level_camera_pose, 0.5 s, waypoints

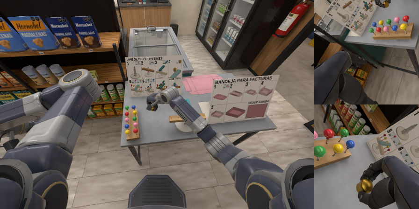R -28 598 437, 0 100 0, -65 0 76, 20, tips 15 28 124, 24 63 126, 6 63 124, -10 43 56, -22 42 51. L -437 499 226, 0 100 -1, -55 0 -83, 96, tips 15 12 123, 21 -106 124, 4 -106 125, -13 -107 122, -28 -104 102. Base. Head 0 52. Camera 1521, 0 79 61, 100 0 0
R493650359500600500435500576020t500500500i500500500m500500500r500500500l500500500 L391625306500600499445500417096t500500500i500500500m500500500r500500500l500500500 B500500500 E500500

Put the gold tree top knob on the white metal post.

R527633351500600499403500523006t503521494i498486496m500492497l501500500
